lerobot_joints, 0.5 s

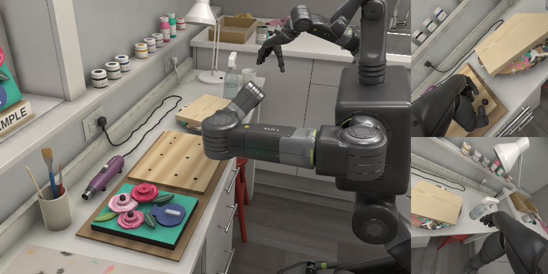R joints 94 94 -57 126 -105 93 -124, 390 -447 984, 0 1 -100, 88 -48 0, 96, tips 15 -12 123, 21 106 124, 4 106 125, -13 107 122, -28 104 102. L joints 92 -2 -92 92 46 -85 86, 483 -145 804, 0 0 -100, -99 17 0, 16, tips 17 -25 106, 17 -69 108, 6 -43 74, -10 -40 66, -22 -39 60. Torso joints 180. Base. Camera 129 1005 1500, 30 -81 -50, -94 -34 1
{"right_j1.pos": 94.4, "right_j2.pos": 94.5, "right_j3.pos": -57.2, "right_j4.pos": 125.6, "right_j5.pos": -105.0, "right_j6.pos": 92.6, "right_j7.pos": -124.0, "right_grip.pos": 100, "right_thumb_x.pos": 15.0, "right_thumb_y.pos": -12.0, "right_thumb_z.pos": 123.1, "right_index_x.pos": 21.1, "right_index_y.pos": 105.6, "right_index_z.pos": 124.2, "right_middle_x.pos": 4.0, "right_middle_y.pos": 106.2, "right_middle_z.pos": 125.3, "right_ring_x.pos": -12.5, "right_ring_y.pos": 106.7, "right_ring_z.pos": 121.6, "right_little_x.pos": -28.1, "right_little_y.pos": 104.4, "right_little_z.pos": 102.2, "left_j1.pos": 92.5, "left_j2.pos": -1.7, "left_j3.pos": -91.9, "left_j4.pos": 91.9, "left_j5.pos": 45.7, "left_j6.pos": -85.0, "left_j7.pos": 86.5, "left_grip.pos": 17, "left_thumb_x.pos": 17.3, "left_thumb_y.pos": -25.2, "left_thumb_z.pos": 106.3, "left_index_x.pos": 17.0, "left_index_y.pos": -68.8, "left_index_z.pos": 107.6, "left_middle_x.pos": 6.0, "left_middle_y.pos": -43.4, "left_middle_z.pos": 73.9, "left_ring_x.pos": -9.7, "left_ring_y.pos": -40.0, "left_ring_z.pos": 66.1, "left_little_x.pos": -21.6, "left_little_y.pos": -38.8, "left_little_z.pos": 59.5, "t1.pos": 180.3, "forward.pos": 0.0, "left.pos": 0.0, "turn_left.pos": 0.0}

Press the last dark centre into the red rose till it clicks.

{"right_j1.pos": 94.4, "right_j2.pos": 94.5, "right_j3.pos": -57.2, "right_j4.pos": 125.6, "right_j5.pos": -105.0, "right_j6.pos": 92.6, "right_j7.pos": -124.0, "right_grip.pos": 100, "right_thumb_x.pos": 14.9, "right_thumb_y.pos": -11.9, "right_thumb_z.pos": 123.1, "right_index_x.pos": 21.1, "right_index_y.pos": 105.6, "right_index_z.pos": 124.3, "right_middle_x.pos": 3.9, "right_middle_y.pos": 106.2, "right_middle_z.pos": 125.3, "right_ring_x.pos": -12.6, "right_ring_y.pos": 106.7, "right_ring_z.pos": 121.6, "right_little_x.pos": -28.2, "right_little_y.pos": 104.3, "right_little_z.pos": 102.2, "left_j1.pos": 90.3, "left_j2.pos": -1.9, "left_j3.pos": -93.5, "left_j4.pos": 91.0, "left_j5.pos": 43.5, "left_j6.pos": -83.6, "left_j7.pos": 87.0, "left_grip.pos": 17, "left_thumb_x.pos": 17.0, "left_thumb_y.pos": -25.0, "left_thumb_z.pos": 106.6, "left_index_x.pos": 16.9, "left_index_y.pos": -68.4, "left_index_z.pos": 107.5, "left_middle_x.pos": 5.9, "left_middle_y.pos": -43.6, "left_middle_z.pos": 73.9, "left_ring_x.pos": -9.8, "left_ring_y.pos": -40.3, "left_ring_z.pos": 65.5, "left_little_x.pos": -21.1, "left_little_y.pos": -39.0, "left_little_z.pos": 58.9, "t1.pos": 180.3, "forward.pos": 0.0, "left.pos": -0.1, "turn_left.pos": 0.0}
